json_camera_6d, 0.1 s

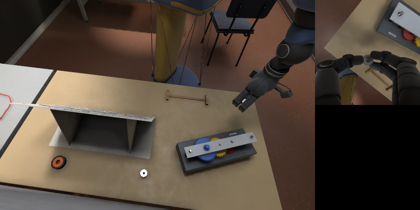R 354 -8 637, -4 53 85, -81 49 -34, 13, tips 0 -20 158, 15 16 160, -15 16 160. Base. Camera 1472, 4 -53 -85
{"arm": {"position": [0.354, -0.008, 0.637], "rotation": [0.591, 0.697, -0.406, -0.805, 0.485, -0.340], "gripper": 0.013, "thumb": [0.000, -0.020, 0.158], "index": [0.015, 0.016, 0.160], "middle": [-0.015, 0.016, 0.160]}, "base": [0.000, 0.000, 0.000]}

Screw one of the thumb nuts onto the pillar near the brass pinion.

{"arm": {"position": [0.354, 0.017, 0.604], "rotation": [0.710, 0.614, -0.345, -0.703, 0.584, -0.406], "gripper": 0.001, "thumb": [0.000, -0.016, 0.157], "index": [0.015, 0.012, 0.158], "middle": [-0.015, 0.012, 0.159]}, "base": [0.000, 0.000, 0.000]}
